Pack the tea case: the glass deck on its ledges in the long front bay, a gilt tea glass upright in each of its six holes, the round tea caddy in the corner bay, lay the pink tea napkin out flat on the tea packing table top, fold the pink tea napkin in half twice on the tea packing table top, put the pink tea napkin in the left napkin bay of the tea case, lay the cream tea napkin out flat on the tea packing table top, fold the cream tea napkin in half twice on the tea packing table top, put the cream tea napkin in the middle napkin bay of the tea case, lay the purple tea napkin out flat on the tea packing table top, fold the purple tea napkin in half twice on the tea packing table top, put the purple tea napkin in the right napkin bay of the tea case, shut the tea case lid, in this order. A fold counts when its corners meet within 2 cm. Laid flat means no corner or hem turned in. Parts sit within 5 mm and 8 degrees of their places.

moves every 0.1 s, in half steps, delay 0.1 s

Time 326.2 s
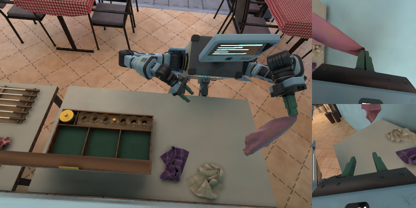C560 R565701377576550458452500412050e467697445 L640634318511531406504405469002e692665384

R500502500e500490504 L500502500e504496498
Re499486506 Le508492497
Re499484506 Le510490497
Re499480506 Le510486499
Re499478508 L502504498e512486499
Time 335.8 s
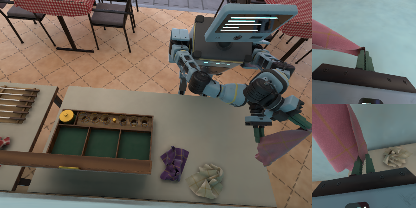C560 R645697310500538407400500500011e570672383 L648633306580518443511402485002e662648382

hold
hold
hold
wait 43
R500500500500500500494
R500500500500500500494
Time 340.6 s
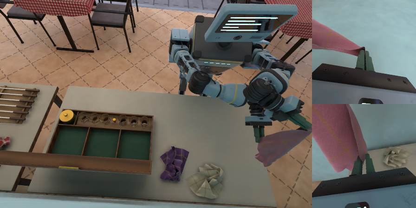C560 R645697310500538407400500500011e570672383 L648633306580518443511402485002e662648382

hold
hold
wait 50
R496500500500498502500
R492500501502496504500 L500502500502502502500
R484500503503494506500 L502504502504506504500
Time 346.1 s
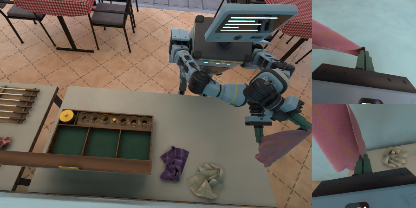C560 R644697310500538407400499499002e568672382 L648633306580518443511402485002e662648382

R474498504505492510500 L504506504506508503500
R466498505507488513500 L506510503508510505500
R460496507507486515500 L506512503511514507500
R453494508508484517500 L506514505513516509500
R451492508510482521500e436474501 L507518507515516511500
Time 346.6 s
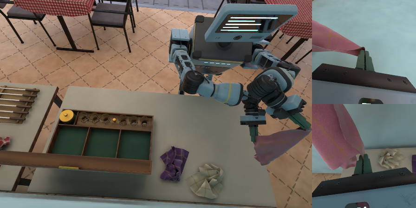C560 R636697312505543410401488488002e555669381 L649635307573527436514404475002e671648381

R450492506510480521500e438472505 L504520506515518511500e538498499
R450492506510480519500e438474507 L504520506515518509500
R450492506510482521500 L505520508515518509500
R452490506510482521500 L503522508515518511500
R453488508510480521500 L503524508515518511500
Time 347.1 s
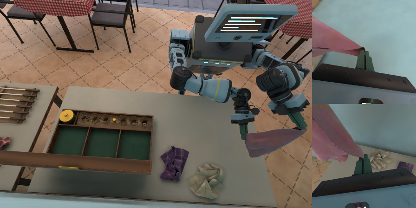C560 R622694314512552416410470469002e539662382 L651641309558542430517410460002e682649380

R453488508510480519500 L501526506515516511500
R455486508510482519500 L501526506515516509500
R456486506510482521500 L499524506515518509500
R458484506510482521500 L499526506515518511500
R458486506510482521500e469478517 L499526506515518511500
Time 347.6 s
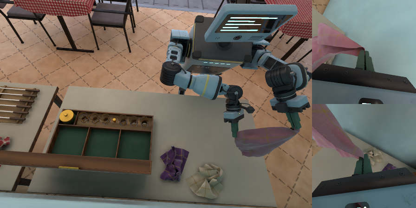C560 R610691316515561422422459452002e529659385 L651647311543555428517417447002e688653380

R458484506510480521500e473478516 L497528506517518509500
R460482505510480519500e473482516 L497528506515518509500
R460482505510482519500 L495530506515518511500
R460482507508482521500 L495530506515518511500
R460482507508482521500 L495532506515518511500
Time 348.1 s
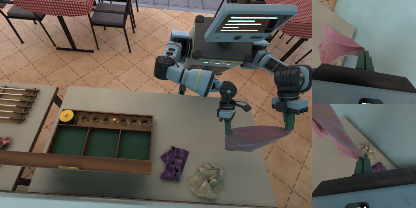C560 R598686318516571432444450434002e520653390 L650655313523569432514428432002e696659379

R462482507510482521500 L495532508515518509500
R462480505510480521500 L495532508515518509500e516516499
R464478505510480521500 L491532509515518509500e516514501
R464478505510482521500 L489534507515518511500
R466478507510482521500 L489534507515518511500
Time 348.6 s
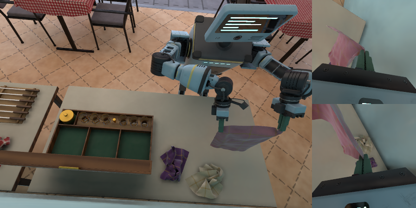C560 R588681319513579440466447423002e517651393 L648663315507578438508438422002e700663379

R468478505508482519500 L489532507515516509500
R472478504508484517500 L489530509513514507500
R478482504507488513500 L491524507511512507500
R486488501505492512500 L492520505508510505500
R490492499503494508500 L494514503506508503500
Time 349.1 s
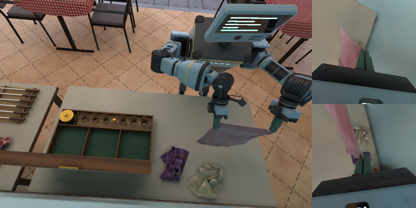C560 R580675321507585448488449415002e518647394 L645672317491586449500449414002e702670378

R494494501502496504500 L496508502
R496496500 L498504502502502500500
R498498500500500502500
R500500500
hold
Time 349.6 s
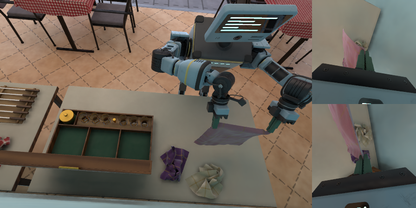C560 R578674321505586449492450414002e518647394 L644674317489587451498451413002e702671378

hold
hold
hold
hold
hold
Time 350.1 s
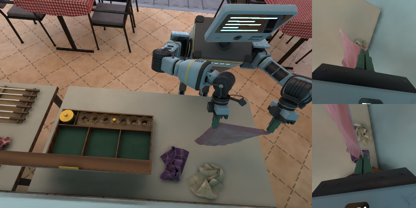C560 R578674320505586449492450414002e518647394 L644674317489587451498451413002e702671378

hold
hold
hold
hold
hold
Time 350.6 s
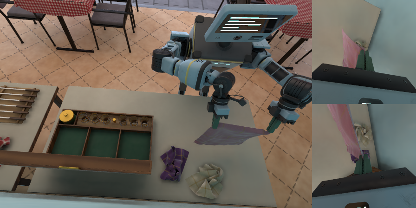C560 R578674320505586449492450414002e518647394 L644674317489587451498451413002e702671378

hold
hold
R498502496 L500502496
R497506490 L499506490
R496514480e504502498 L496514480
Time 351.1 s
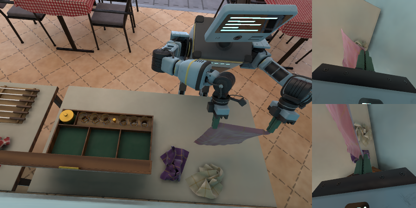C560 R578674320505586449492450414002e519648394 L644674316489587451498451413002e702671378

R498520472 L495518470
R497524464 L495522464
R495528460 L497526462
R495528460 L495528460
R497528462 L495528460
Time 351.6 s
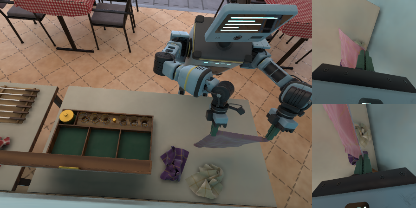C560 R577680311505586450492450414002e522651390 L643680308489587452498451413002e698673376

R497528468 L493528468
R498530478 L494530480
R499530492 L495532492
R500532504 L498532504e514516503
R501532516 L500534518e525518506
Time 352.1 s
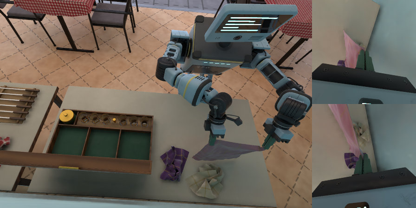C560 R577688305505586450492450414002e524655388 L641687302489587452498451413002e696677375

R500534528 L502536528
R501534532 L503534534
R501534534e473504510 L505536536
R501534534e473502512 L505534536
R501534536 L505534536
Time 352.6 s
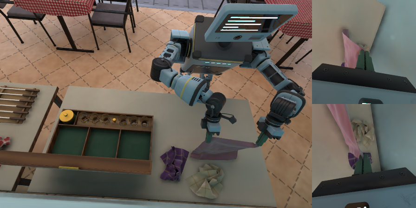C560 R577697312505586449492450414002e517658390 L642697309489586451498451413002e703683377

R503536536502498500500 L503534536502502500500
R503534536502496502500 L503534536502504498500
R503534536502494504500 L501534536504506496500
R503532536502494502500 L501532536
R501532538502494502500 L501534536502504498500
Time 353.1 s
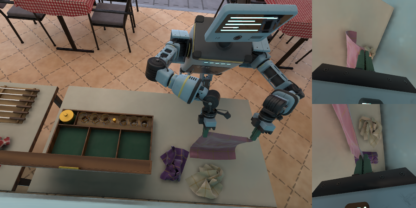C560 R578707323505587450496450413002e510661392 L643707320489587453494452413002e710691381

R501532538502494504500 L503534536502506496500
R501532538502496504500e488502505 L503532536504506496500e519510510
R501534536502496502500e488502505 L503530536504506498500e523506512
R501534536504494502500 L503532536502506498500e519514512
R503536538504494504500 L503534536502504496500
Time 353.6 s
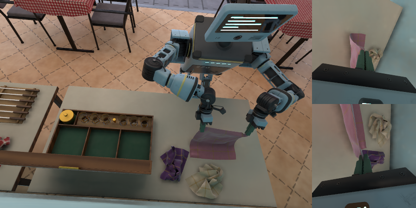C560 R578716333506587452501452412002e506663394 L643716330489588454489453412002e716695384

R505534536502494504500 L503534536502504496500
R505532536502496502500 L501534538504506496500
R503532536502496502500 L501534538
R501532536502494504500 L501534538502504498500
R501532536502494504500 L501532536502506498500
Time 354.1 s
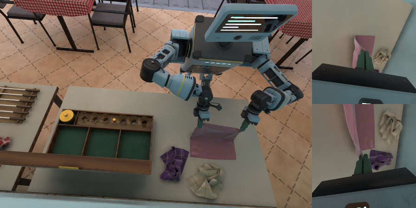C560 R579725342506589454506454412002e505665394 L644725339490589456484455412002e719699386

R501534538502496502500 L503532534502506496500
R501534536502496502500 L503534534502506496500
R501534536502494504500 L501536536504506496500e515510511
R501532536502494504500 L503534536
R501534536502496502500e502508498 L503532536502504498500
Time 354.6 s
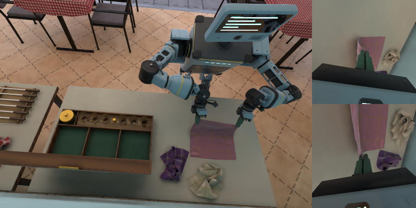C560 R579735353505590456513456411002e503670394 L644735350490590458478457412002e722703390

R503534536502496502500 L501534536502506498500
R503532536502494504500 L501532536502506496500
R503534538502494504500 L501534536502506496500
R503532538502494502500 L501530536502506498500
R503532538502494502500 L503532536502506498500
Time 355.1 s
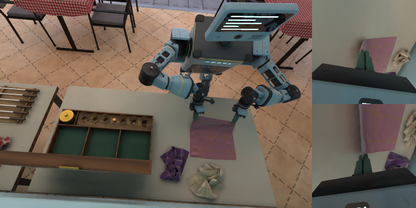C560 R580744364505591458518458411002e503673393 L644744360491591460472459413002e725708394

R501530538502494502500 L503532538502506498500
R501530538500492500500 L503532540500508500500
R503530538500492500500e500518498 L503532538500508500500
R503528536500494500500e504514496 L503528534500508500500
R501524530500494500500e500514498 L503524530500506500500
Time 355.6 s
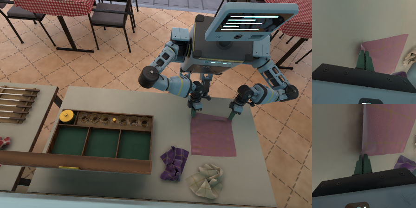C560 R580752374507591459524458412002e504678392 L645752370489591461466459415002e728712398

R500518520e500510498 L502516522500504500500
R501510512500498500500e502506500 L501508512e506498503
R503504506500498500500 L503506506502502500500
hold
hold
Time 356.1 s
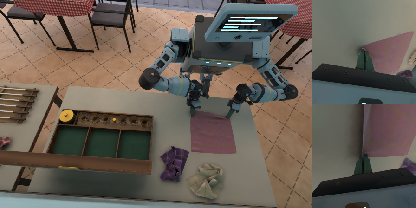C560 R580755378508591459526458413002e504680392 L646755374487591461464459416002e729713399

hold
R500500498500500500507 L500500500500500500514
L500500500500500500507
hold
hold
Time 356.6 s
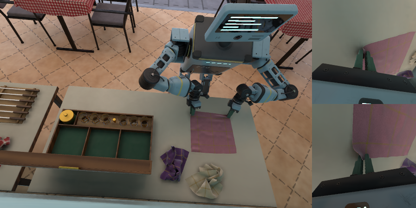C560 R580756378508591459527458413008e504680392 L646756374487591462464460416008e729713400

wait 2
R498500502502500500500 L500500502502500498500
R499500506506500501500 L500500504504500498500
R501500508510500503500 L501502508510498497500
R503500512514502503505 L503502512514498495505
R501500516518502502500 L503502514518498494500
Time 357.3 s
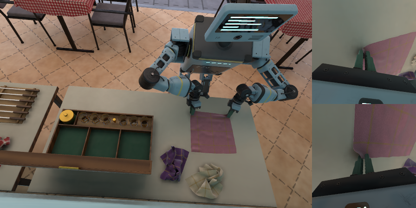C560 R580756379507593464527464411008e504679392 L646756376489594466464465414009e728713398

R502500518520502502500 L504502518520498494497
R502500518520502504497 L502500518522498494500
R500502518522502504500 L502498518521498492500
R498502518522502504500 L504500518521500492500
R498502518522502504500 L504500518522500494503
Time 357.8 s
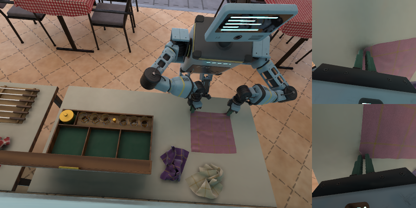C560 R580756384503598483526483405009e506678391 L647756380496599484464484408009e724713395

R500500518520502504500 L503500516522498494500
R499496516520500502500 L503496516519498492500
R499488510514500501505 L501486510512498495500e491488487
R500480504e500482502 L499478506
R500474502 L500474502
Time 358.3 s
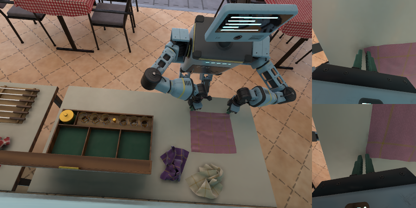C560 R580754388501600499525499403014e506677391 L647754384501600500464500407012e722710393

R500472500 L500472500
R500474500 L500474500
R500476500 L500476500
R500482500 L500484500
R500490498500500502503 L498490500
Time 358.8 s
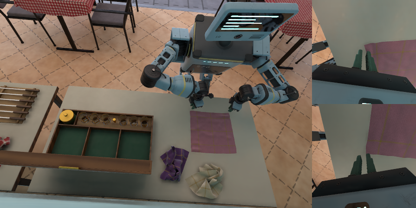C560 R580747388501600499525499403014e506673392 L647747384500600500465500406012e722707391

R500496498
R502500500500500500495
hold
hold
hold
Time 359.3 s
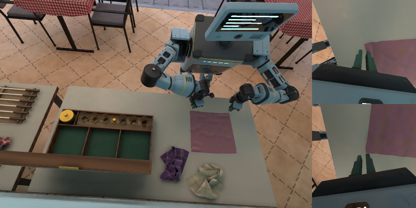C560 R580746388500600499525499403012e506673391 L647746384501600500465500407012e721707391

hold
R500502498 L500502498500500500503
R499504494500502500510 L500506496500500500511
R501510490 L497510492500498500500
R503516486500504500515 L495514488500496500511
R504520482500506500500 L495520486500494500500
R504522480500506500507 L495522484500494500506
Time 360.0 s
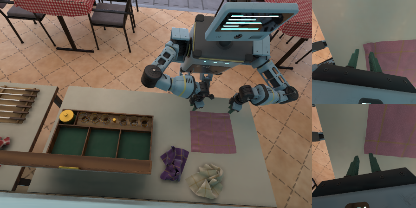C560 R581749385500600499523499403033e507675390 L646749382501600500467500406034e721709391

R502522482 L497524486
R503522486500502500500 L497524490500498500500
R501522492 L497524492
R500522498 L500522496
R500516500 L500516500
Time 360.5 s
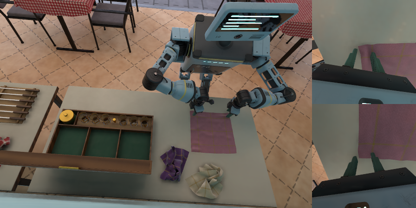C560 R581755382500600499520499402040e509679389 L645755379501600500469500405040e720712392

R502510500 L500508500
hold
L500502500
hold
hold
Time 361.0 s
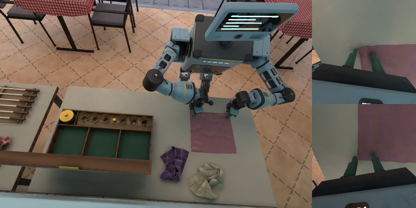C560 R582757382500600499520499402040e509680389 L645757379501600500469500405040e720712392

hold
R500502500 L500502500
R500504500 L500504500
R500506500 L500504500
R500504500 L500504500
R500504500 L500506500
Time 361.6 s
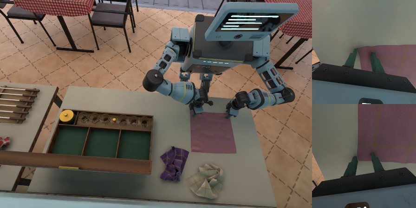C560 R582758382500600499520499402040e509680389 L645758379501600500469500405040e720713392

R500504500 L500506500
R500506500 L500506500
R500506500
R500506500
R500506500500500500500
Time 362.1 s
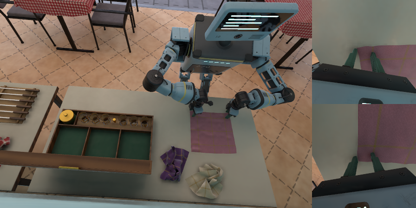C560 R582759382500600499520499402040e509681389 L645758379501600500469500405040e720713393

L500504500
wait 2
R500504500498500500500 L500504500498500500500
R500504500494500501500 L500506500494500501500
hold
L500506500
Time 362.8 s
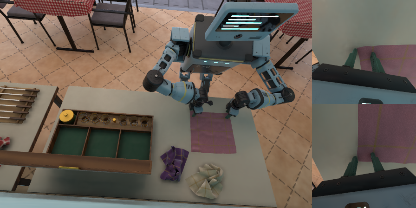C560 R582759382499600496520496402040e509680389 L645758379501600497469497405040e720713393

R500506500500500500495 L500504500498500502493
hold
R500504500
hold
R500504498498502498494 L500506498500500500497
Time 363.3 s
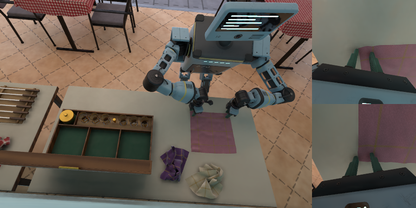C560 R582759382499600496520496402035e509680389 L645758379500600496469497405033e721713393

hold
R498506498500500500500 L500504498
hold
R498504500500500500496 L500504498500500500494
hold
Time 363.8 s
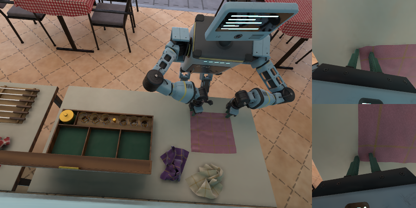C560 R582759382499600495520496402025e509680389 L645758379500600497469497405025e721713393

R500504498 L500504500
R500506498
R500506498500500500495 L500506500500500500497
hold
R498504498
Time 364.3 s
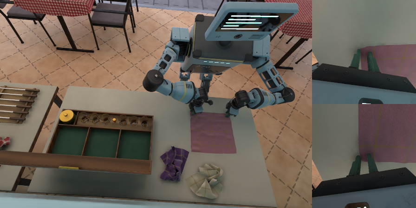C560 R582759382500600495520495402020e509681389 L645758379500600497469497405021e721713393

L500504498
R500504500500500500496 L500504498500500500495
R500506500
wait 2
R500504498500500500495 L500506500500500500495
hold
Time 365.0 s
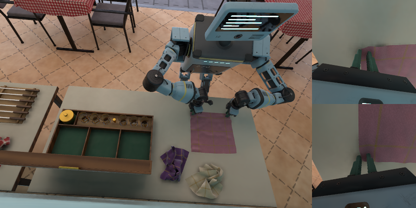C560 R582759382499600495520495402012e509681389 L645758379501600497469497405012e720713393

L500504500
hold
R498506500500502500497 L498504500500500502497
R498506500500502500497
R498504500 L500506500500500500500
hold
R500506500500500500497 L500504500500500500497
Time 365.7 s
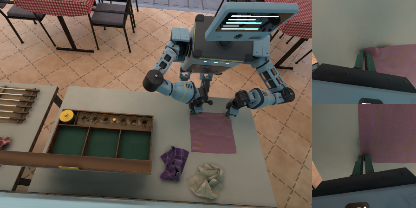C560 R582759382500600495520495402008e509681389 L645758379500600496469497405008e721713393

hold
R498506502502500500505 L500504500500500500505
L500506500
R500504500500500500495 L500506500500500500495
hold
